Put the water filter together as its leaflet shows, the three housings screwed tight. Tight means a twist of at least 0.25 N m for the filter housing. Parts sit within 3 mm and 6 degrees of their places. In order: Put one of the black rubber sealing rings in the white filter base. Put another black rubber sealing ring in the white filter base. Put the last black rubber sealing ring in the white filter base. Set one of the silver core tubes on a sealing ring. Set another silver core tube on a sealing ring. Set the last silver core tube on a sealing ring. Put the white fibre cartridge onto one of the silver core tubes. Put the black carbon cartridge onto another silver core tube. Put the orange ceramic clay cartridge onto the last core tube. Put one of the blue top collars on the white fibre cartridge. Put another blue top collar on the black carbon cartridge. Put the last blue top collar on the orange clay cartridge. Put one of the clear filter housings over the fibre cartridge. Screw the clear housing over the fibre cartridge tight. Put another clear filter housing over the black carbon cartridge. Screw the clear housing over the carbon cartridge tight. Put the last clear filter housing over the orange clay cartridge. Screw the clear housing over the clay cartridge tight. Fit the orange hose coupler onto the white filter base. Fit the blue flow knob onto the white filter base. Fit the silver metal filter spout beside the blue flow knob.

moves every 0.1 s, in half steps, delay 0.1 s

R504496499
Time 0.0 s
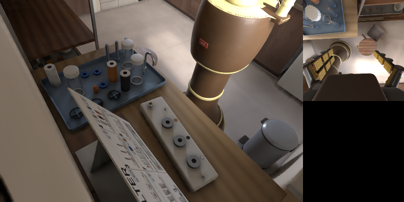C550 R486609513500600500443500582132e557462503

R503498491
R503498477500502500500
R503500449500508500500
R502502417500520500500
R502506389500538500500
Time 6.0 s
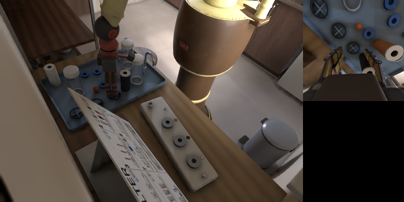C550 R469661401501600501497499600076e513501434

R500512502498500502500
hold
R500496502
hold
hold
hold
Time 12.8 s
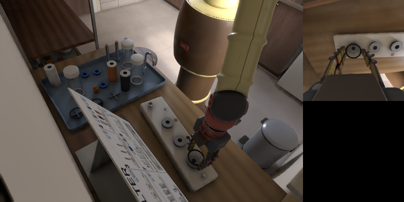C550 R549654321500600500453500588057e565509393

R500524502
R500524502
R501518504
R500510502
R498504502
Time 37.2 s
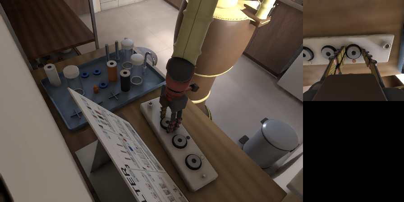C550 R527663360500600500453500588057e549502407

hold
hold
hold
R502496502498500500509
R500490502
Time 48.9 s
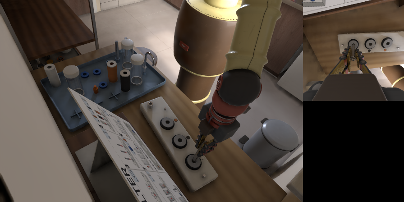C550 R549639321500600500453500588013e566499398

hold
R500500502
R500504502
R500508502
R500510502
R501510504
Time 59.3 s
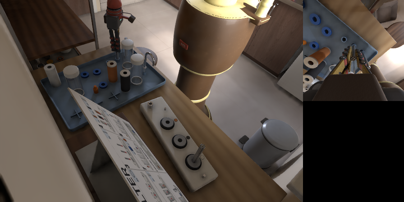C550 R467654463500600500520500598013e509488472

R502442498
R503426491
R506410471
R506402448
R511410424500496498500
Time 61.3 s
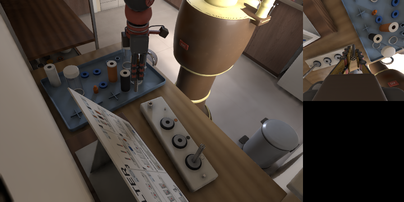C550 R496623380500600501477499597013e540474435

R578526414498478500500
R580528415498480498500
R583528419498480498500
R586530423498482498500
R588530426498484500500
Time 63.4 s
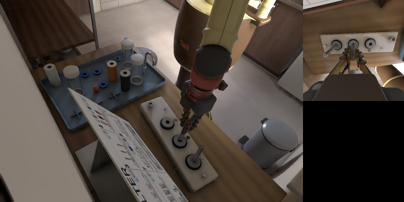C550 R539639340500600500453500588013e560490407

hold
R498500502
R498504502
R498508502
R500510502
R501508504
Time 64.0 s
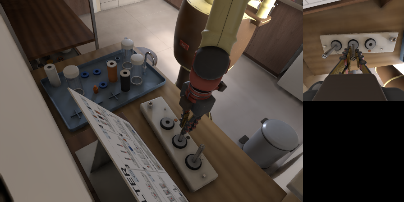C550 R538640340500600500453500588013e560491406

R501506504
R501506504
R501508504
R501512504
R501508504
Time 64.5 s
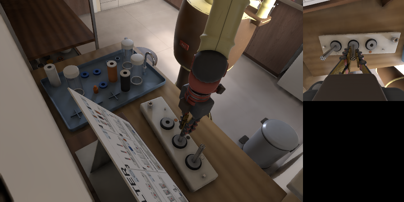C550 R538643340500600500453500588013e559493405

R501508504
R501508504
hold
hold
R501500504
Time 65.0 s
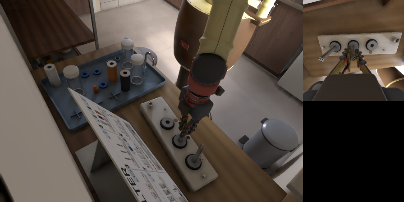C550 R538645340500600500453500588013e559494405

R500494502
R500492502
hold
hold
R500492502500500500515
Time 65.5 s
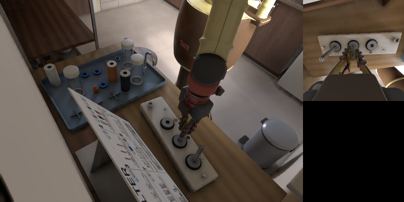C550 R538645340500600500453500588013e559494405

hold
hold
hold
hold
hold
hold
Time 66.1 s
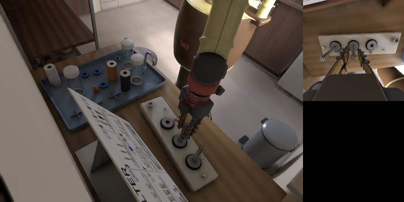C550 R538644340500600500453500588028e559494405

R501498504
R501490504
R501476504
R501454504
R501436504
R497416509
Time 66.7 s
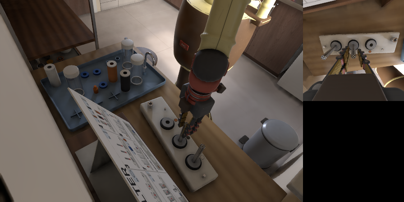C550 R538640340500600500453500588028e560491407

R493402519
R484402539500498500500
R473416561
R462442585502494500500
R456464598502488500500
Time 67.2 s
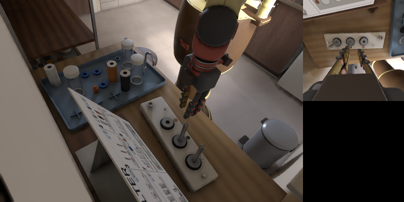C550 R535619347500600499452500588028e561476419

R453484606502482500504
R451494608502480500500
R452498610502476500500
R451498608500476502500
R452500610502474502500
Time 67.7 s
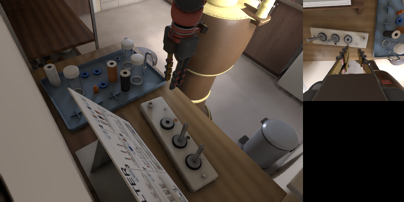C550 R523615372500600500439501580028e557466435

R451500608502474502500
R451498608502474500500
R451500608502476500500
R451500608502474502500
R451500608500474502500
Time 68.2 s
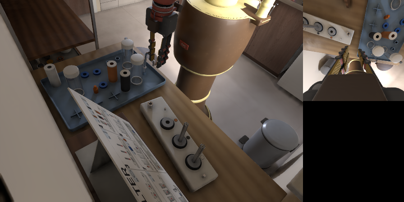C550 R511615399501600500423501564032e552462448

R452500610500474502500
R452500610502476502500
R451502608502474502500
R449504607502474502500
R449508609502474502500
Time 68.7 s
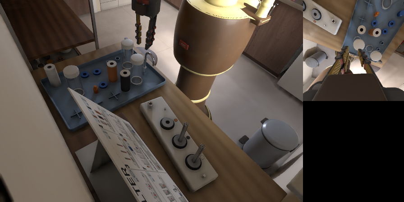C550 R499616426500600499411501546032e547460461

R451510608502476502500
R451516608502478502500
R453522606502480502500
R455532604502484500500
R456542598502488502500
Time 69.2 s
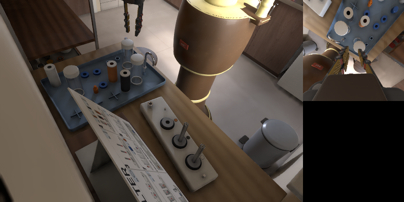C550 R486619453500600499404501527032e539462472

R462554585502492502500
R473562563
R483556537
R494542517
R499522504
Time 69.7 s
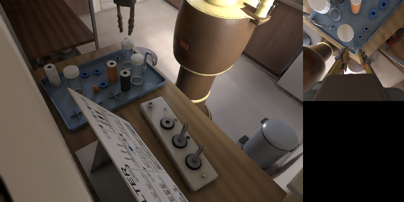C550 R478633471501600499402501520032e525471479

hold
R502500500
hold
hold
hold
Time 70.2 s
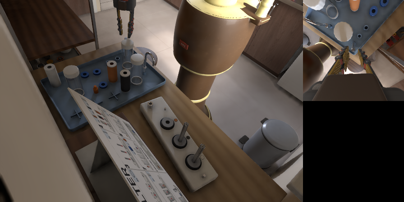C550 R477636472500600500402500521032e523473479

hold
hold
R504496497
hold
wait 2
R503518504
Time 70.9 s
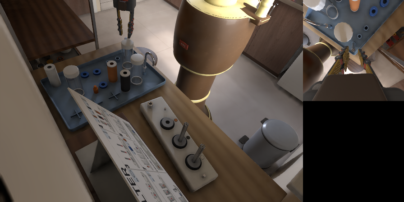C550 R477636471500600500402500521032e523473479

R505536505
R507550503
R502548502
R502548500
R502542500
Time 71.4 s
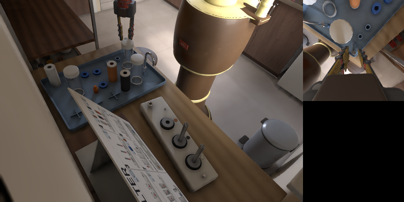C550 R478646472501600500402501521032e517479478

R504532499
R502520502
R504508501
hold
hold
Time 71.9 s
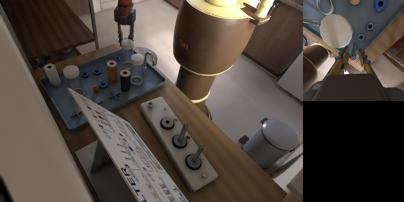C550 R478654472500600500402500521032e513485478

R502498500500500500475
hold
hold
R502496500
hold
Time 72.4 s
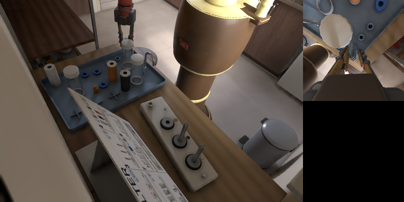C550 R478654472500600500402500521027e512486477

hold
hold
hold
hold
hold
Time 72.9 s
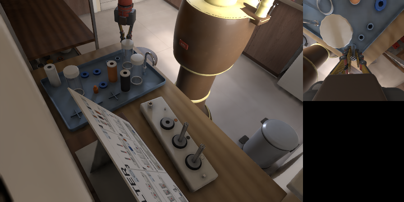C550 R478654472500600500402500521013e512486477

R502482500
R504466499
R506442499
R514426498
R529408490
R548400481500502500500
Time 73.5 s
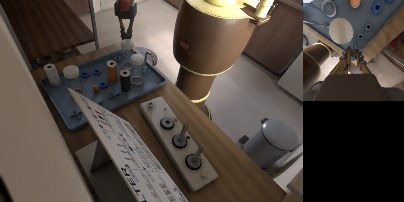C550 R479644472500600500402500521013e519478478

R564404468500506500500
R574414457500508498500
R580426442500514498500
R579434432500518498500
R575444422500522498500
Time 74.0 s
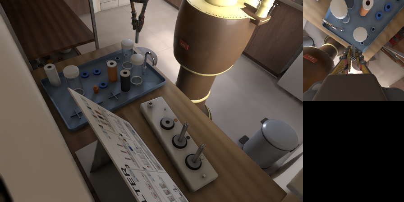C550 R494622463499600500404499526013e542460476

R570452415497526496500
R565464405497528496500
R557474396497530496500
R553490393498530498500
R546502390498530498500
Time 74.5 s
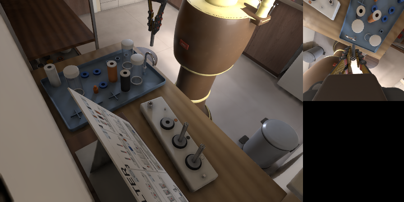C550 R511611441499600501412498547013e559454471

R542514389498528498500
R538520387498528498500
R532528388496530499500
R528532389496530499500
R524538389496528499500
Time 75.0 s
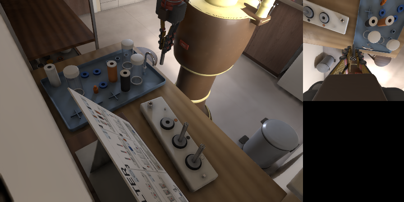C550 R521615412499600502426498568013e558458455

R520540390496528499500
R518544390496526499500
R516548390498526500500
R514552393498522500500
R513552395496518501500
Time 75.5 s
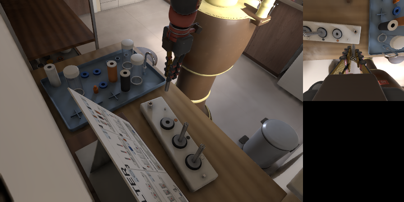C550 R526626384500600502444498583013e555469434

R508548408496512501500
R507542422
R504530445
R503518467498502498500
R502506486
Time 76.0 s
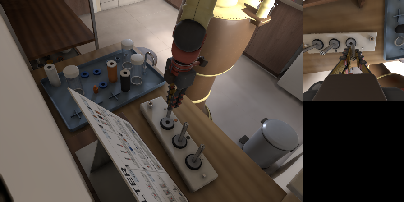C550 R528638362500600502452498588013e554483418

hold
R502498502498500500500
hold
hold
R500502502
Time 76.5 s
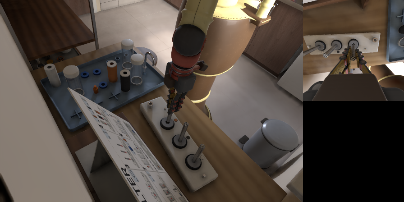C550 R528639360500600500453500588013e554484417

R501506504
R501508504
R500508502
R500508502
R500508502
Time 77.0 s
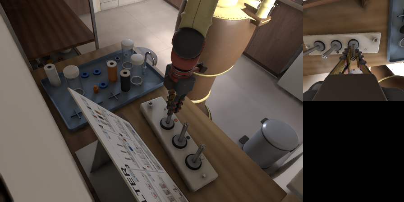C550 R528641360500600501453500588013e553486416

R500506502
R501508504
R501508504
R501508504
R501508504
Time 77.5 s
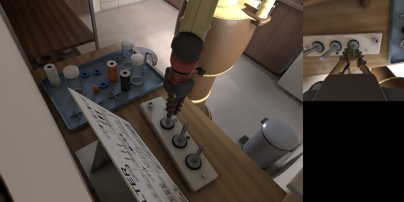C550 R528644360500600500453500588013e553488414

R503508504
hold
hold
R502502502
R500496502
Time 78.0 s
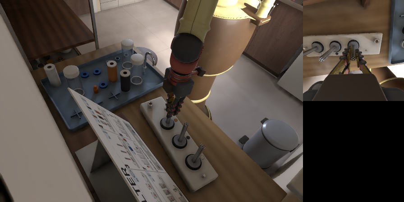C550 R528645360500600500453500588013e552488414

R500494502
hold
hold
R502494502500500500514
hold
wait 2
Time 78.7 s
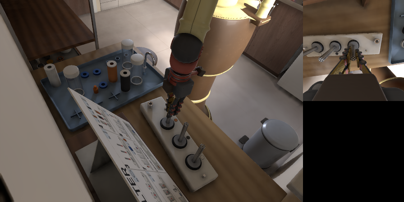C550 R528645360500600500453500588013e553488414

hold
hold
hold
hold
R499490504
R501476504
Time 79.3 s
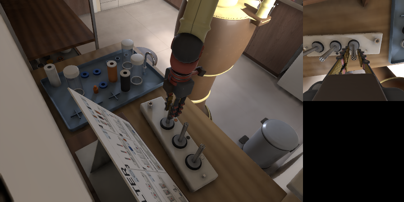C550 R528644360500600501453500588027e553488414

R500454502
R500434502
R491418507
R476412516
R451420523
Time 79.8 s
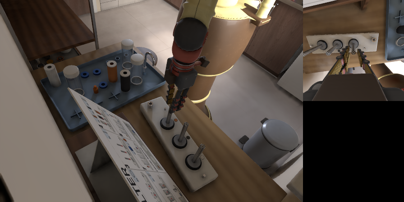C550 R527633360500600500453500588027e555480420

R426440533
R405462542500500500532
R396482548
R392492548
R392498550
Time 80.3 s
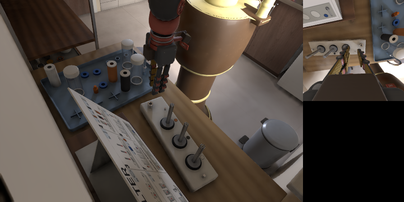C550 R508620368500600500453501588028e548473429

R392498550
R392498550
R392500550
R390500551
R390498549
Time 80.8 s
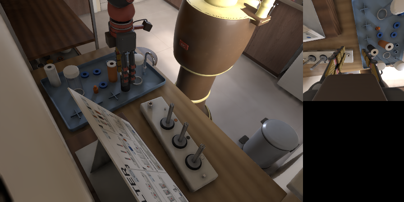C550 R481620380501600500453500588059e534477435

R390498551
R392500550
R392498550
R392500548
R392502550
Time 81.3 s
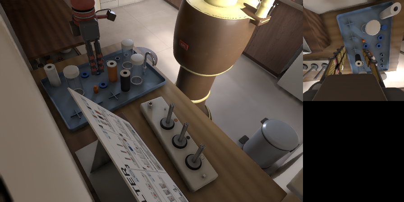C550 R453620392501600500453500588059e519484440

R392506548
R392510548
R394514548
R396520548
R398530548
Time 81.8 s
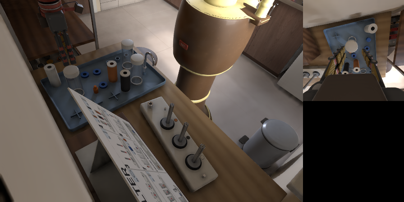C550 R425623404501600500453500588059e504496446

R402540545
R417552539
R439560527
R466558517
R487542506
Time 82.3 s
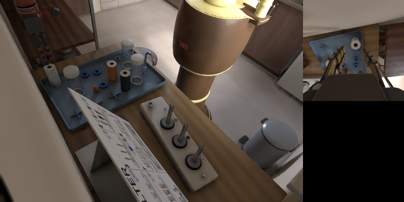C550 R402635415501600500453500588059e489517450

R500522500
hold
R504498499
hold
hold
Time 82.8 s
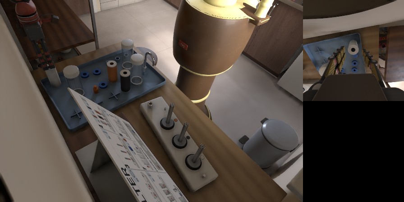C550 R400641416500600500453500588059e488522450

R504514499
R506532499
R508548501
R504546499
R504544501
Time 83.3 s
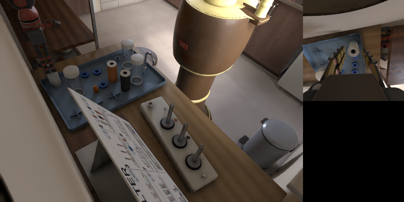C550 R400647415500600500453500588059e487527449

R504538501
R504528501
R502518500
R502508500
hold
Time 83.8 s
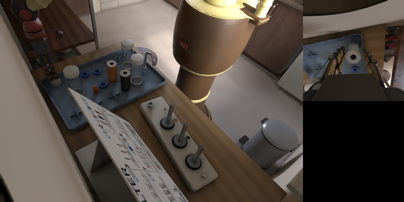C550 R400657415500600500453500588060e485534449

hold
R504494501498500500475
hold
R504496501500500500500
hold
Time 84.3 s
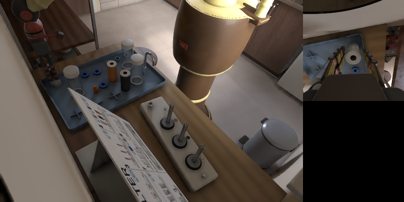C550 R400657415500600500453500588059e485534449

hold
hold
hold
hold
hold
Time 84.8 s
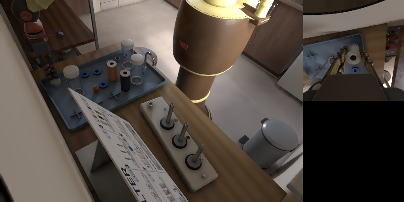C550 R400657415500600500453500588042e485534449

hold
R504496499500500500490
hold
hold
R502496502
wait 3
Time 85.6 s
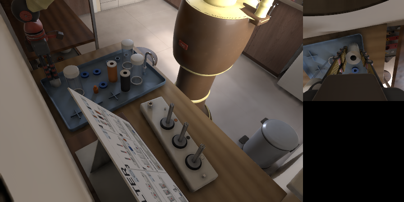C550 R400657415500600500453500588041e485534449

hold
hold
hold
R504494501
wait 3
R504482501
R506462501
R510428499
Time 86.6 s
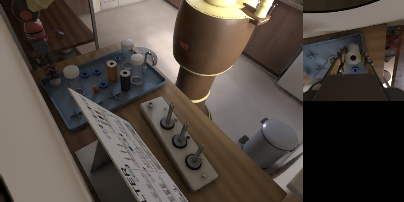C550 R400657416500600500453500588041e485533449

R516404498
R525386494
R537384492
R549388487
R560392483
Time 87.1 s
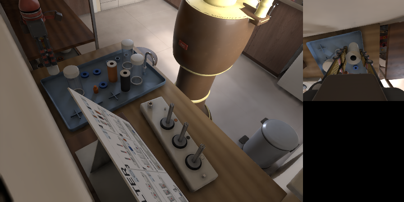C550 R404635415499600500453500588041e491513450

R569400476
R577406472
R584414467
R587418463
R591428458
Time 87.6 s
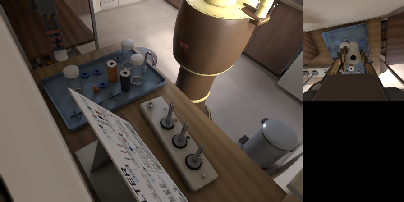C550 R421611409499600500453500588041e506489450

R593434456
R596438451
R598442449
R597450445
R597454443
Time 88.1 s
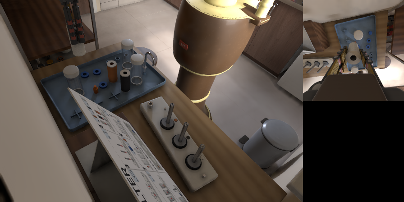C550 R444595397499600500453500588041e523474448

R598464441
R600472439
R600486437
R599496435
R600508437
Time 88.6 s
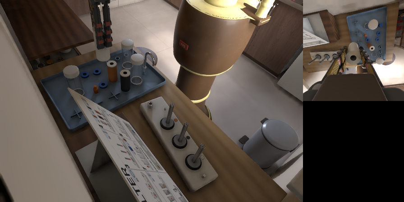C550 R469587382499600500453499588041e538466444

R597512435
R597516435
R595520435
R594522436
R594526436
